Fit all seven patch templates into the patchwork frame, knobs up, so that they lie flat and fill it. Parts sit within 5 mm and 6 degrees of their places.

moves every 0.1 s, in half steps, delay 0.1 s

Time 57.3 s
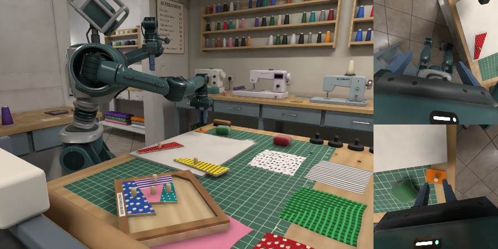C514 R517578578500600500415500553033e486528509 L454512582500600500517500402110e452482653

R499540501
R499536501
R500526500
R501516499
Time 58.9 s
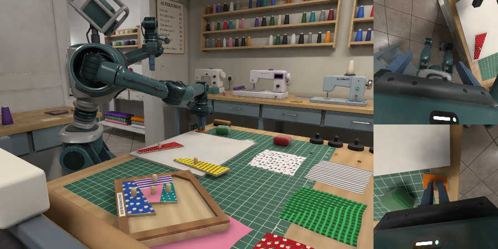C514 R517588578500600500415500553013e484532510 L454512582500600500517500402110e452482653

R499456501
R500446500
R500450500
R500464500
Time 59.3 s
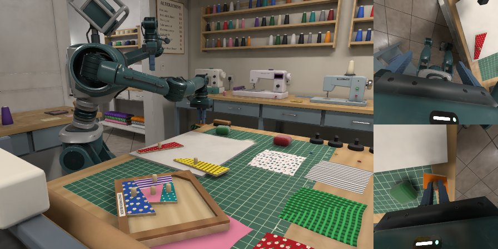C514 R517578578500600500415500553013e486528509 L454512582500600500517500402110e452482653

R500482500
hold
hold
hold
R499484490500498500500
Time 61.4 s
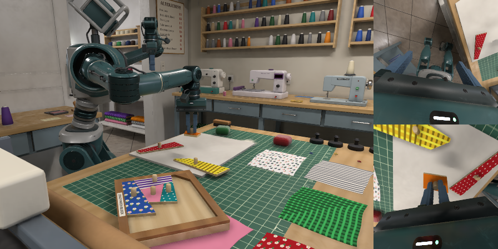C514 R502568487500600500400500506013e454518433 L454512582500600500517500402110e452482653

R480500378500476500500
R480500378500476500500
R482500377500478500500
R482500377497478500500
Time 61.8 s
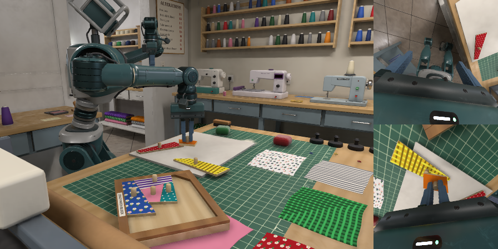C514 R498568460500600501401500489013e434508424 L454512582500600500517500402110e452482653

R480500378497478500500
R480500378500480500500
R480500378500480500500
R480500378499480499500e469488498
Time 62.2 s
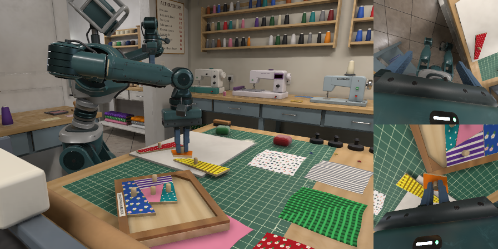C514 R493568433500600501404500473013e421500421 L454512582500600500517500402110e452482653

R482500377499480499500
R482500377499482501500
R480504378499484501500
R482510387497484500500
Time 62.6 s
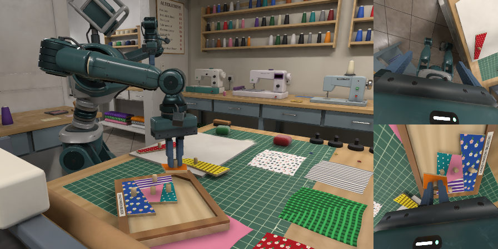C514 R489568406500600501408500460013e416498421 L454512582500600500517500402110e452482653

R484520401497486500500
R490534431499490499500
R494544460500494500500
R498540483
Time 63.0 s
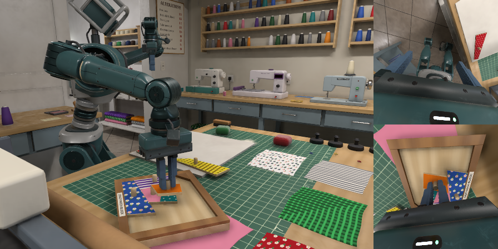C514 R485573387501600501412501452013e419500421 L454512582500600500517500402110e452482653

R500530497
R501516501
hold
hold
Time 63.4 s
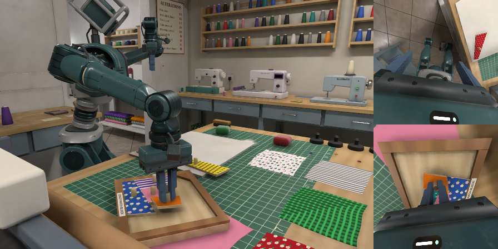C514 R485579386500600501412500452013e422502421 L454512582500600500517500402110e452482653

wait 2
R499500501
R500504503
R500508503
R500512503
R499512501
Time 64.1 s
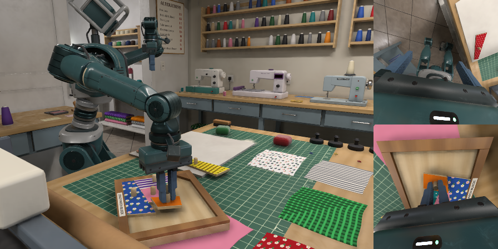C514 R485579387500600501412500452013e422502421 L454512582500600500517500402110e452482653

R500512500
R500510500
R497508503
R493504507
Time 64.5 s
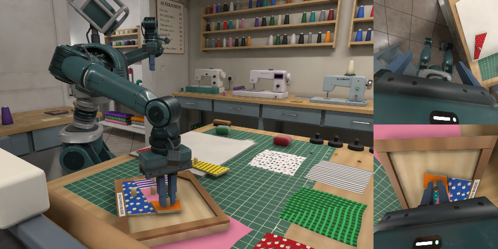C514 R485582387500600500412500452013e423502421 L454512582500600500517500402110e452482653

R491502505
R497504503
hold
hold
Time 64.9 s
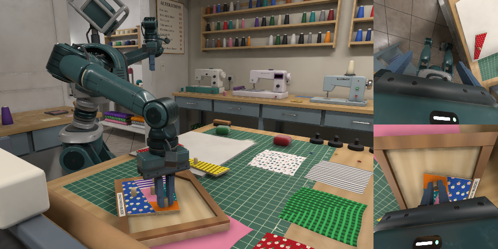C514 R484583387501600500412501452013e422502421 L454512582500600500517500402110e452482653

R499502501
hold
hold
R500500500
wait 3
R500500500500500500515
hold
hold
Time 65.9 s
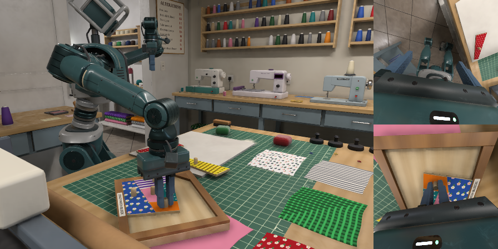C514 R484583387500600501412500452015e422502421 L454512582500600500517500402110e452482653

hold
R500492500
R500474500
R504454513500500500505
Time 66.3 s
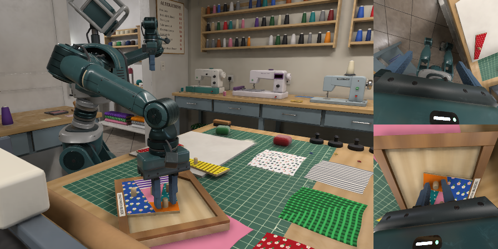C514 R484583387500600501412500452028e422502421 L454512582500600500517500402110e452482653

R512438543
R521440575
R529464605
R534490620
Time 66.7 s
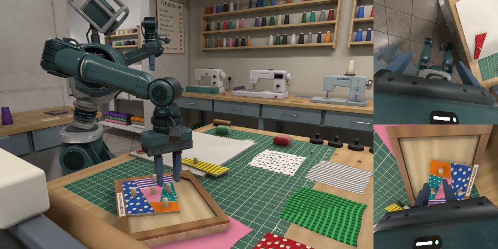C514 R487571396500600500412500452033e417498421 L454512582500600500517500402110e452482653

R537500625
R535502627
R535500627
R537500625
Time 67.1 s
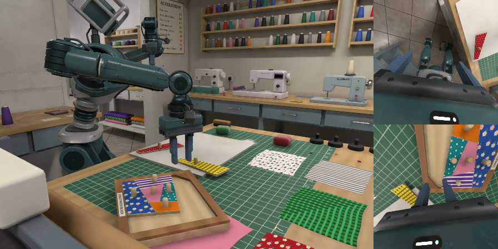C514 R493569420500600500412500452033e420499421 L454512582500600500517500402110e452482653

R537504625
R533508615
R527516596
R520524571
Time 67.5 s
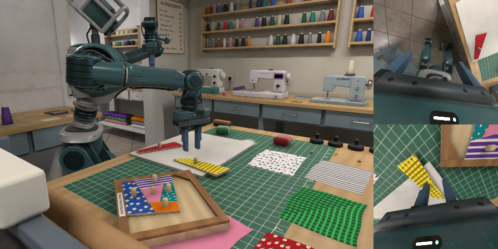C514 R502570450500600500412500452033e432508423 L454512582500600500517500402110e452482653

R512528540
R505524517500498500500
R501514504
R500504500
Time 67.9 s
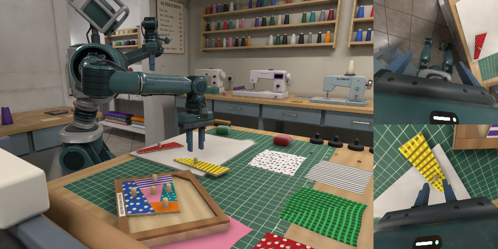C514 R505575461500600500413500451033e439513425 L454512582500600500517500402110e452482653

hold
hold
R501518499
R501536499
R500542500
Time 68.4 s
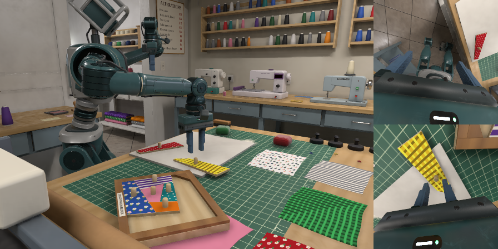C514 R505577461500600500413500451033e439513426 L454512582500600500517500402110e452482653

R500536500
R500528500
R500516500e503496500
R500506500
